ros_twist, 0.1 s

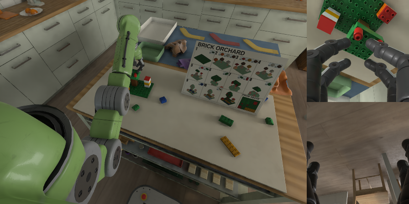R 157 -589 817, -6 -20 -98, 96 -27 0, 126, tips 18 -74 147, 18 74 147, -18 74 147, -18 -74 147. L 631 377 1016, 18 12 -98, -58 81 -1, 21, tips 18 19 147, 18 -19 146, -18 -19 146, -18 19 146. Base. Head 24 52. Camera 102 30 1512, 56 25 -79, 40 -92 0

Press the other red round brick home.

right_twist: {linear: {x: 0.000, y: 0.000, z: 0.000}, angular: {x: 0.00, y: 0.00, z: 0.00}}
right_gripper: {position: 0.126}
right_thumb: {thumb_x: 0.000, thumb_y: 0.000, thumb_z: 0.000}
right_index: {index_x: 0.000, index_y: 0.000, index_z: 0.000}
right_middle: {middle_x: 0.000, middle_y: 0.000, middle_z: 0.000}
right_ring: {ring_x: 0.000, ring_y: 0.000, ring_z: 0.000}
left_twist: {linear: {x: -0.011, y: 0.000, z: 0.003}, angular: {x: 0.08, y: 0.05, z: 0.00}}
left_gripper: {position: 0.016}
left_thumb: {thumb_x: 0.000, thumb_y: -0.041, thumb_z: 0.000}
left_index: {index_x: 0.000, index_y: 0.042, index_z: 0.000}
left_middle: {middle_x: 0.000, middle_y: 0.042, middle_z: 0.000}
left_ring: {ring_x: 0.000, ring_y: -0.042, ring_z: 0.000}
cmd_vel: {linear: {x: 0.000, y: 0.000}, angular: {z: 0.00}}
head: {pan: 0.00, tilt: 0.00}
